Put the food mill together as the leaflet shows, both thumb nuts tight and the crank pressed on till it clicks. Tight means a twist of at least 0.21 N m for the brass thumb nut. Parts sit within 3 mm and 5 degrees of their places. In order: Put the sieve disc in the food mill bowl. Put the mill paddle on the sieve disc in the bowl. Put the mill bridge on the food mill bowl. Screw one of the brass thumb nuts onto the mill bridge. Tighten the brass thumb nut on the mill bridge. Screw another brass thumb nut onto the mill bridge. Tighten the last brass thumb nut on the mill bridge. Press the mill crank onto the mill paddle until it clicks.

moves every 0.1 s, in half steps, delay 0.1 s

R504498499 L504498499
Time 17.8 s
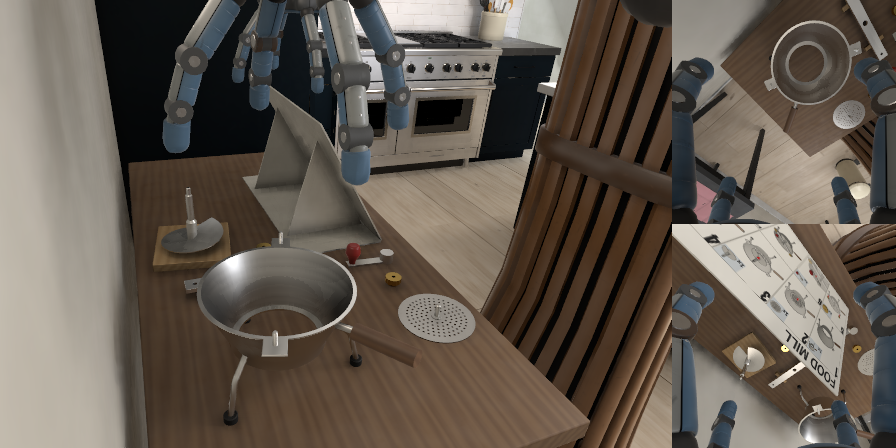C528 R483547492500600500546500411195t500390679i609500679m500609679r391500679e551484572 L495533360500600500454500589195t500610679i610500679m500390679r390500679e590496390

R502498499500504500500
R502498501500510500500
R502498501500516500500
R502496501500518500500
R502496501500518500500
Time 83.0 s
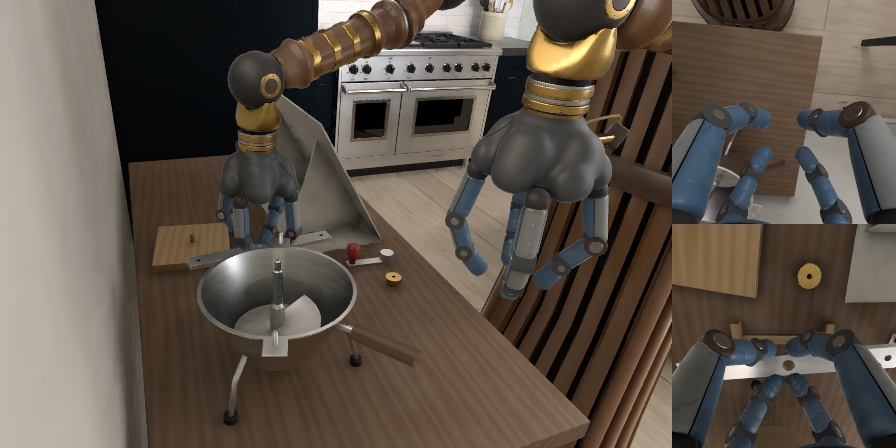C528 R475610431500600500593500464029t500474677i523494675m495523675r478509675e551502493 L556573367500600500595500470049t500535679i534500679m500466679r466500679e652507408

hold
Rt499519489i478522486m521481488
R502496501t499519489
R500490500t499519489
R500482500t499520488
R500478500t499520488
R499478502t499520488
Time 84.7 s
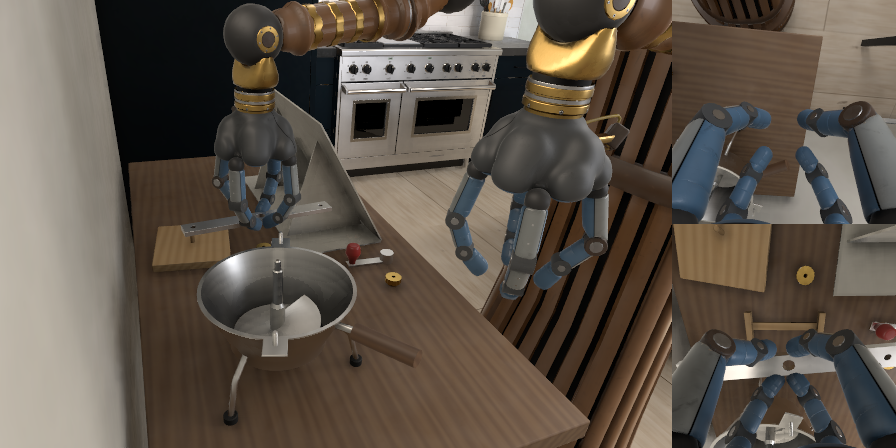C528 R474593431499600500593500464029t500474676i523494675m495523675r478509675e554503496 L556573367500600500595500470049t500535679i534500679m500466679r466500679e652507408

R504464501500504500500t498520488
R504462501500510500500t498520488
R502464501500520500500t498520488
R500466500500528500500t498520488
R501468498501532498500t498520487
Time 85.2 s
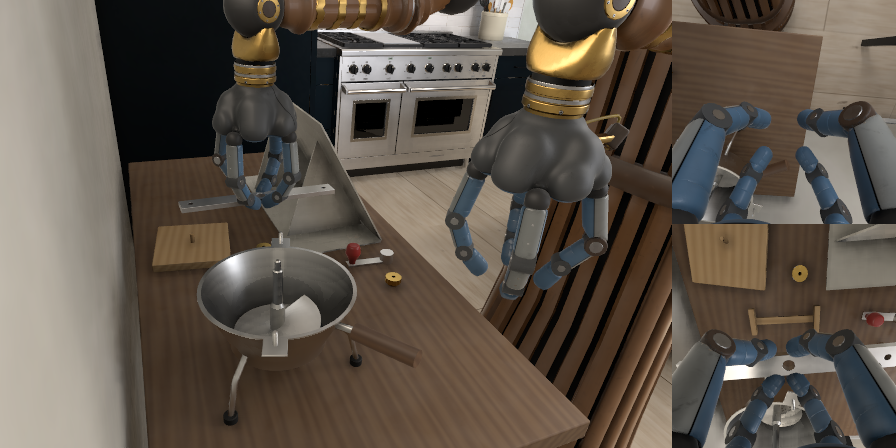C528 R474583431499600500588501453029t500475676i523494675m495523675r478509675e556504496 L556573367500600500595500470049t500535679i534500679m500466679r466500679e652507408

R504472493501536498500t498520487
R507478483500536500500t498520487r520475487
R511482476500536500500t498520487
R510486470500536500500t498520488
R509492465500536500500t498520488
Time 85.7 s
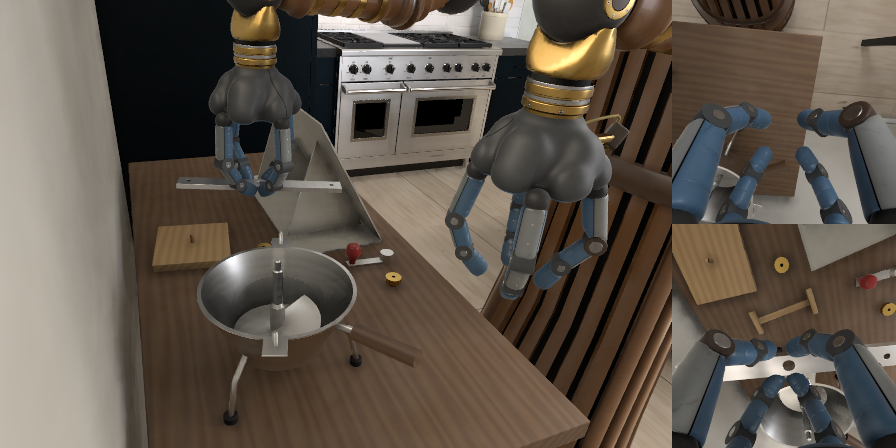C528 R476577426499600500568500426029t500475676i523494675m495523675r479510675e555503494 L556573367500600500595500470049t500535679i534500679m500466679r466500679e652507408

R509494465500536500500t498520488
R512496464500536500500t498520488
R514498464498536499500t498520487
R512498462498534499500t498521487
R512496462500534500500t498521487m520480487
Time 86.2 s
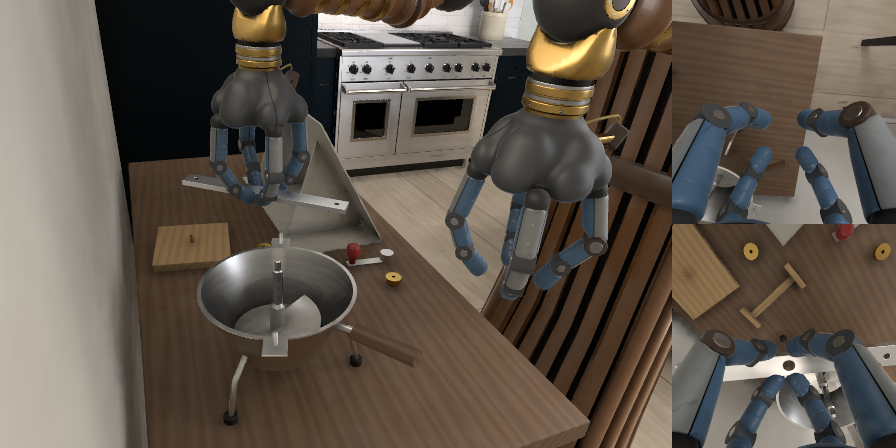C528 R478577416499600500539500408029t500475676i523494675m495523675r479510675e552502489 L556573367500600500595500470049t500535679i534500679m500466679r466500679e652507408

R512494464500536500500t498521487
R511494466498536499500t498520487
R509494467498534499500t498520487
R511494468500534500500t498521488
R511494468500534500500t498520488
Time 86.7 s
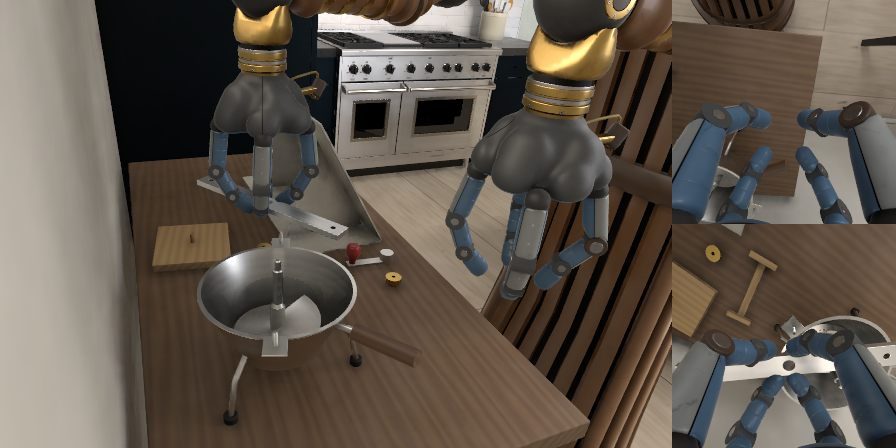C528 R481576406500600500506500400029t500475676i523494675m495523675r478510675e550500484 L556573367500600500595500470049t500535679i534500679m500466679r466500679e652507408

R511494468498534499500t498520488
R511492468498532499500t498521488
R512494470500532500500t498521488
R512494470499532502500t498521488
R510496472499530502500t498521487
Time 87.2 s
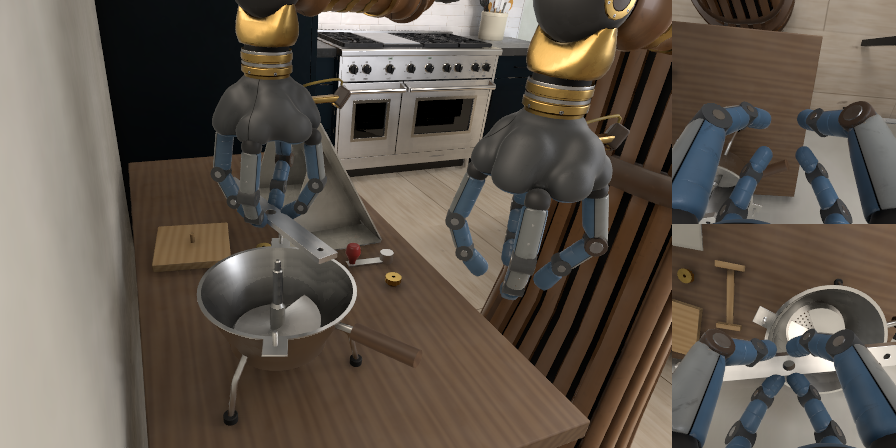C528 R484575397500600501474501403029t500475676i523494675m495523675r478510675e549498478 L556573367500600500595500470049t500535679i534500679m500466679r466500679e652507408

R511496474498528499500t498521487
R511496476498528499500t498521487
R509498475500528500500t498521487
R507500475500526500500t498521487
R508502477498524499500t498521487
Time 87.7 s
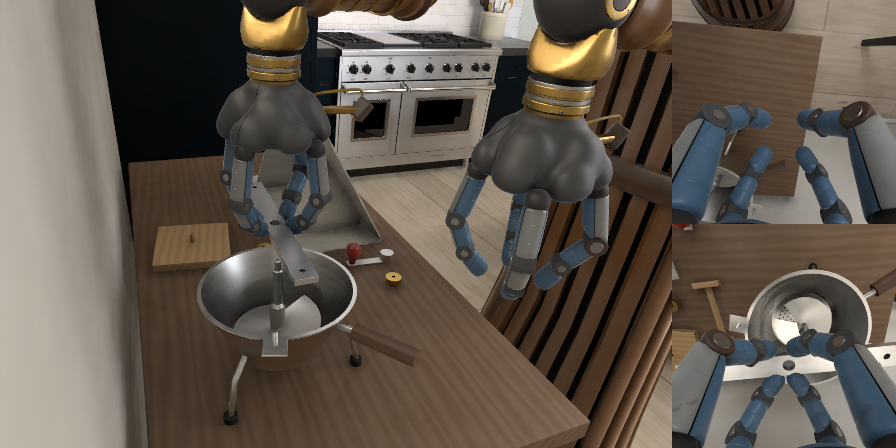C528 R486575389500600501448501414029t500475676i523494675m495523675r478510675e548495472 L556573367500600500595500470049t500535679i534500679m500466679r466500679e652507408

R509504482498524499500t498521487
R508506486500522500500t498521487
R508508488500520500500t498521488
R505510491499518502500t498521488
R504510493499512502500t498521487
